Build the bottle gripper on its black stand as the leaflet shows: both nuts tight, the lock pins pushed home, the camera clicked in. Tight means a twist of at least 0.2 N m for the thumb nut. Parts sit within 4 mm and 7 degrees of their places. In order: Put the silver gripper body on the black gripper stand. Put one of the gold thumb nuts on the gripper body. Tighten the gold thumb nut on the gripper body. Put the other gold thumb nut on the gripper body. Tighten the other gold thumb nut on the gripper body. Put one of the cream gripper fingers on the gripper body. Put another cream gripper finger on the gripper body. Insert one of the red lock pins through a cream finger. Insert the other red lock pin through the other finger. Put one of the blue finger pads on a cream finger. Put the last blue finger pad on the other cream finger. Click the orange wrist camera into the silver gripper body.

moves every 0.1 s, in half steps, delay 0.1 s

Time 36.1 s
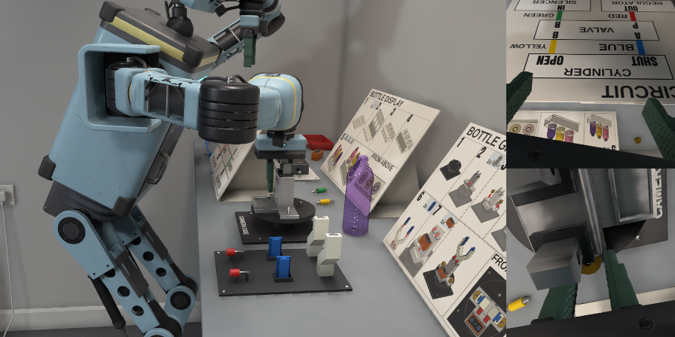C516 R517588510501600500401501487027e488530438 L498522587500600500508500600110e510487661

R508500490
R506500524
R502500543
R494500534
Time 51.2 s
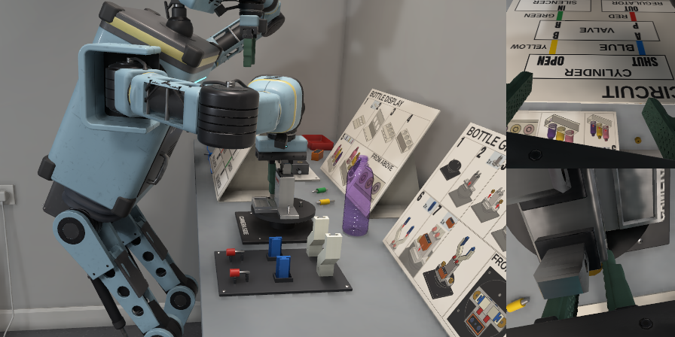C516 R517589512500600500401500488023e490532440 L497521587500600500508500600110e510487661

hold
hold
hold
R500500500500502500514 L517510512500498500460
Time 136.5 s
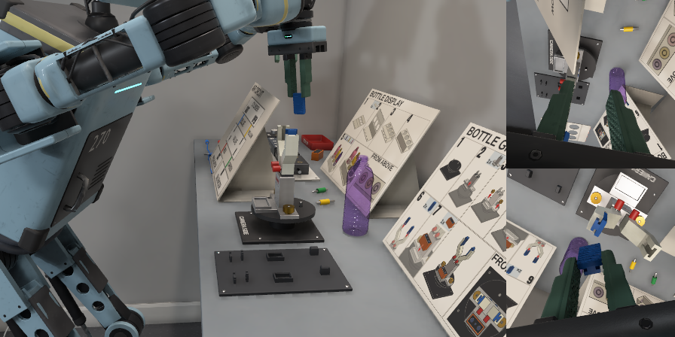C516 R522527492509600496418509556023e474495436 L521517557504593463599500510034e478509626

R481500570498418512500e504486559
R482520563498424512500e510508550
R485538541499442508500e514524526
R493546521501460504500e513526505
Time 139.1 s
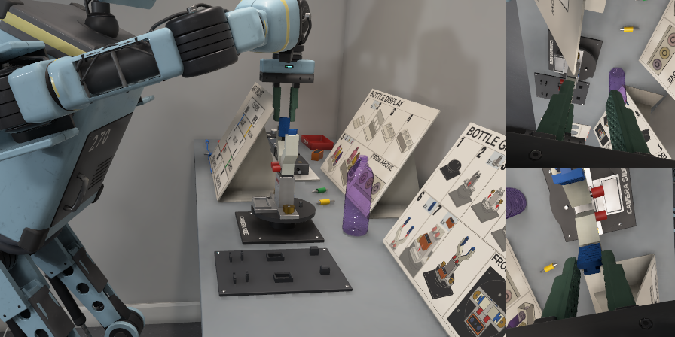C516 R518545507500600496401499488023e479503444 L521517557504593463599500510034e477508627

R498512499
R500512500
R500512500
hold
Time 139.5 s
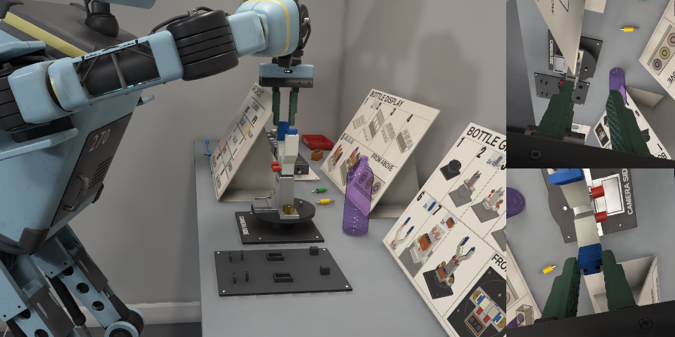C516 R518547507500600496401500488023e479505443 L521517557504593463599500510034e477508627

R500500500500500500500
hold
hold
hold
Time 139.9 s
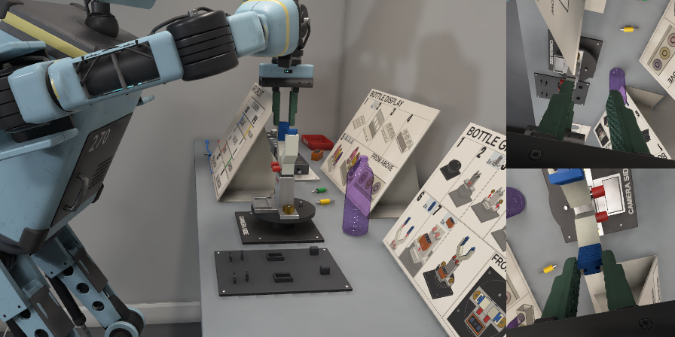C516 R518547507500600496401500488023e479505443 L521517557504593463599500510034e477508627

hold
hold
R501500498499500502515
R501502498499500502513
hold
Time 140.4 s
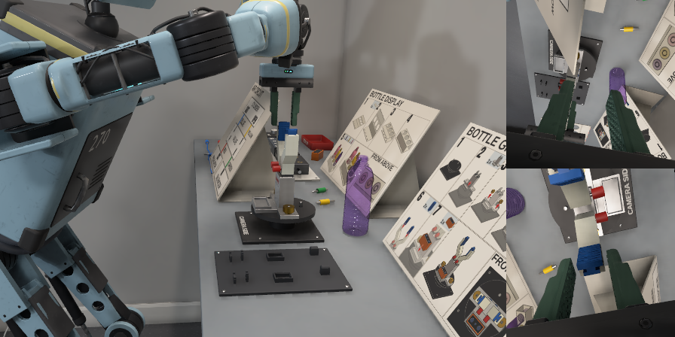C516 R518548507500600496401499488036e480505443 L521517557504593463599500510034e477508627

hold
R500498500
R500486500
R500468500
R500458487
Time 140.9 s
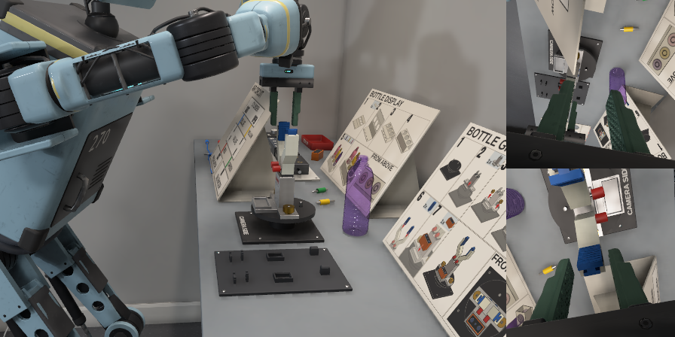C516 R518546507500600496401499488036e479503444 L521517557504593463599500510034e477508626

R501458468501500498500
R501468439503500499500
R500478411504500499500e481494421
R495488394506500500500e474500401
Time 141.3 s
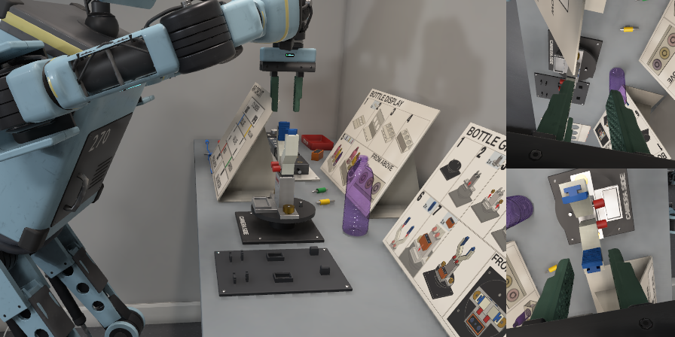C516 R518538500501600497401500488036e477501438 L521517558504593463599500510034e477508627

R489494390506500500500e466508394
R483498392508500501500
R478508395509500503500
R477504398509500503500
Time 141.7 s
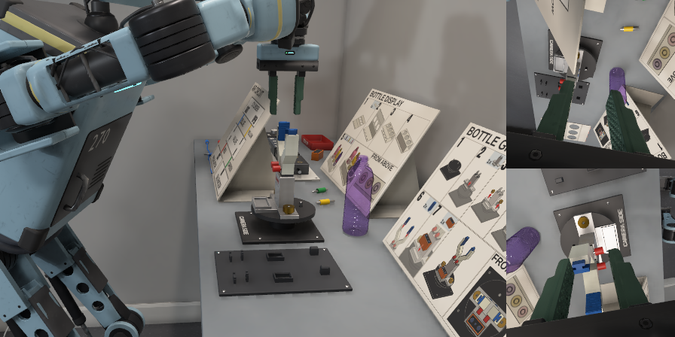C516 R515537474501600503401501488036e468505411 L521517557504593463599500510034e477508627

R478500401508500503500e451516423
R483498417
R489496436501500503500
R496494464
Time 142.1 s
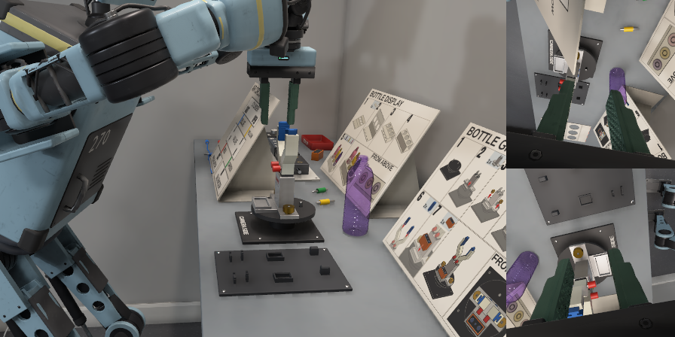C516 R511537456500600508401501488036e460507399 L521517557504593463599500510034e477509626

R499498485
R501500498
hold
hold
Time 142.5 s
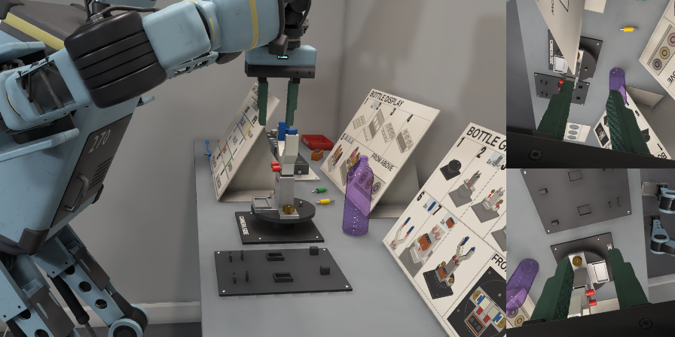C516 R510536452499600508401500488036e458508397 L521517557504593463599500510034e477508626

B502503500
B507510500
B512518500
B517525501
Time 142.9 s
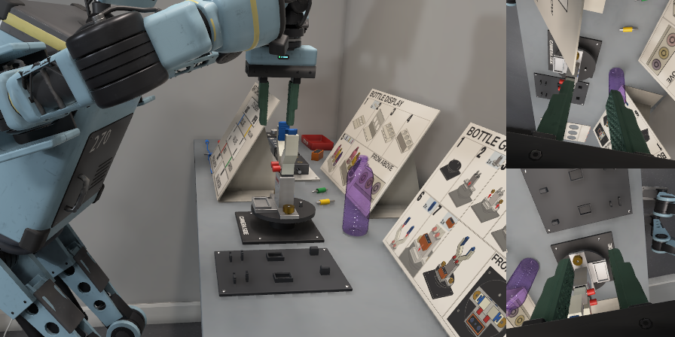C516 R511536452499600508401500488036e459508398 L521516558504593463599499510034e479508628

B519529501
B519529501
B517524500
B513518500
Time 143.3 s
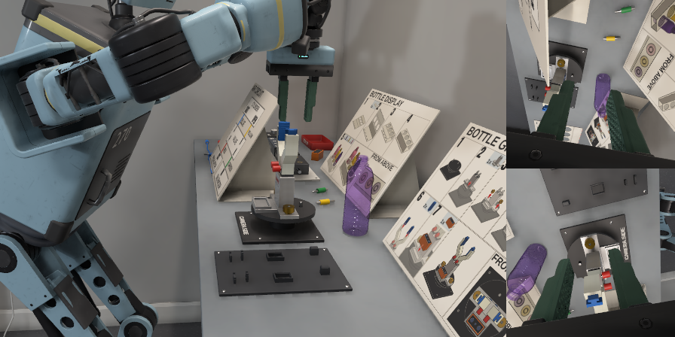C516 R521537465498600508401500487036e469508410 L531517571504593463599500510034e487509639

B507510500
hold
hold
hold
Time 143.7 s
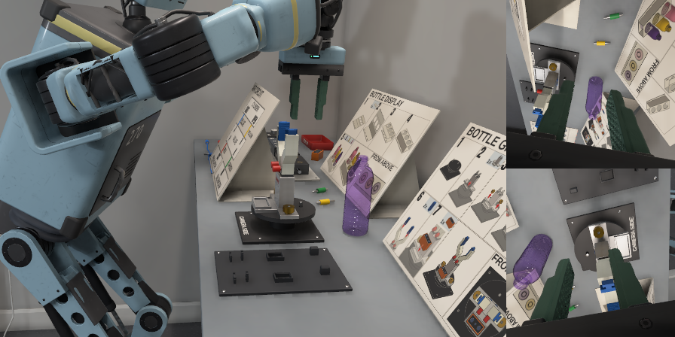C516 R525537470498600508401499487036e473508414 L535517576504593463599500510034e491509644

hold
hold
hold
hold
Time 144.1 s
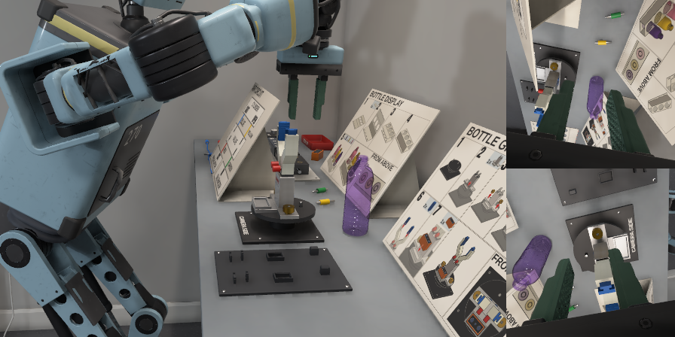C516 R524537469499600508401500488036e473508414 L535517575504593463599500510034e491509644

hold
L502516518500500500540
L505534540500500500540
L507548562502494501539
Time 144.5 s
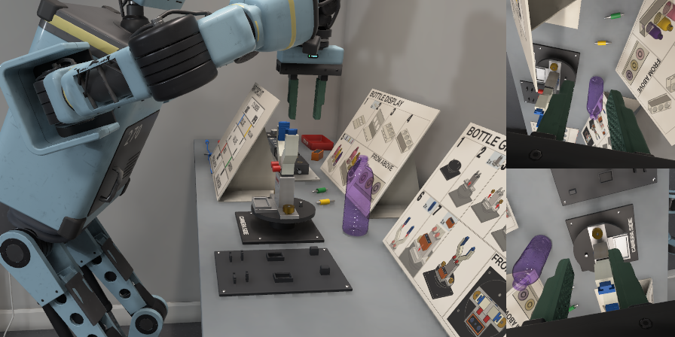C516 R524537469499600508401500488036e473508414 L535519577504593463599499510046e490511647

L508556577503488499500
L511560587504482499500
L512560591504476499500
L512562591504472499500e446526551
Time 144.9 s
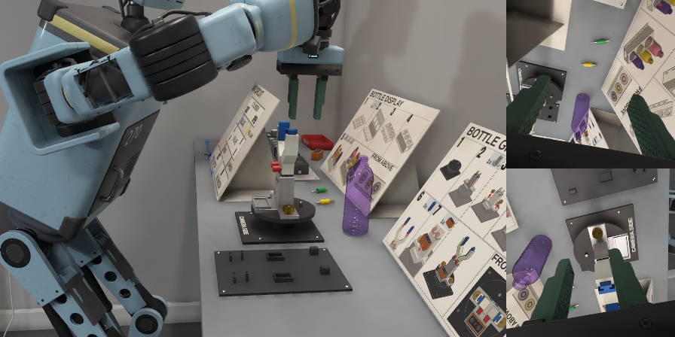C516 R524536469499600508401500488036e473508414 L537531594508594466598499521078e481519658

L510564591505470498500e443522547
L511562593503468497500
L512562596501464498500
L511562593501464498500
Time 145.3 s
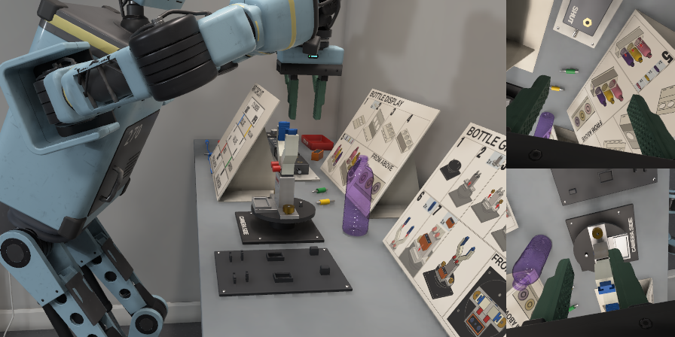C516 R524537469499600508401500488036e473508414 L540543612516594471592497540078e472523665

L510564591501464496500
L509564588499462496500
L507566587496460494500
L507568587494460494500
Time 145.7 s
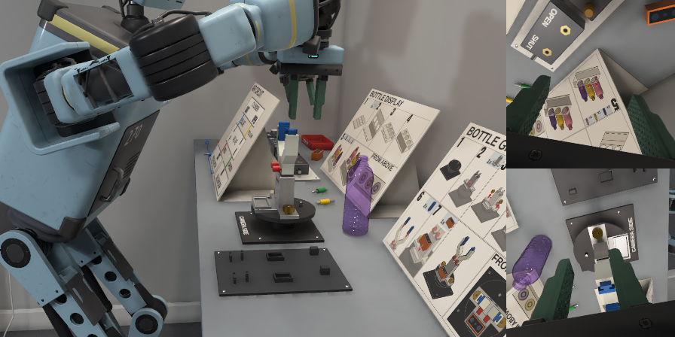C516 R524536469499600508401500488036e473508414 L542559634527593477575495566078e457529673

L510570584493460495500
L515574578491460495500
L521574567491462495500
L524568547491468495500
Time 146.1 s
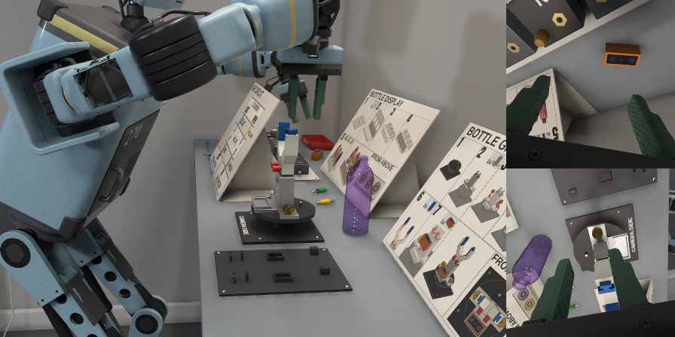C516 R524536469499600508401500488036e473508414 L545572649535591480555497584078e450530676

L527558527493478495500
L527546508497488497500
L523536495
L513522494
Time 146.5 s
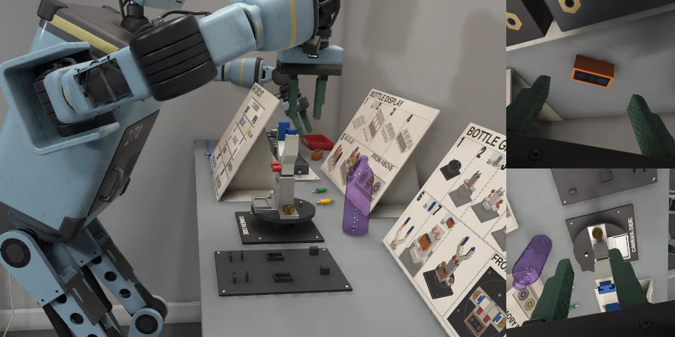C516 R524536469499600508401500488036e473508414 L551586656541589482539500592078e452533675

hold
hold
hold
hold
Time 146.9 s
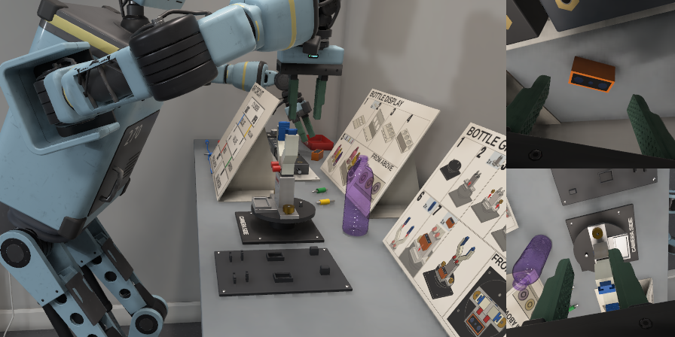C516 R524536469499600508401500488036e473508414 L552588655542589482539500592078e453534675

hold
L500498500
hold
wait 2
L515514495500504500500e517498495
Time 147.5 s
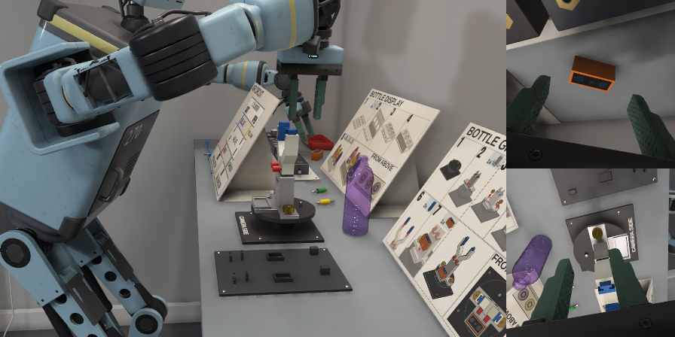C516 R524537469499600508401500488036e473508414 L552588655542589482539500592078e453534675

L529530491500508500500
L533540491503506499500
L529546491502504501500
L522544491500502500500
